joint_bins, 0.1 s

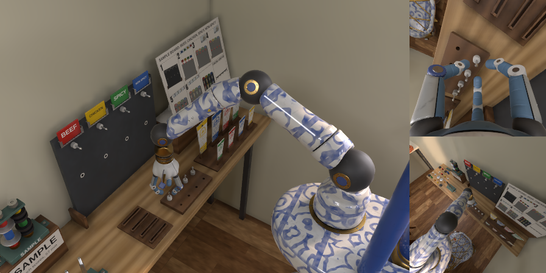R joints 13 63 36 79 138 -52 -143, 608 85 70, 0 0 -100, 100 -4 0, 35, tips 0 -25 146, 22 13 147, -22 13 147. Torso joints 591. Base. Camera 38 791 1088, 39 -65 -65, -86 -51 0

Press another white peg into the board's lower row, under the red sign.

125 131 123 126 130 131 127 62 128 128 128 128 128 128 128 128 128 128 128 128 128
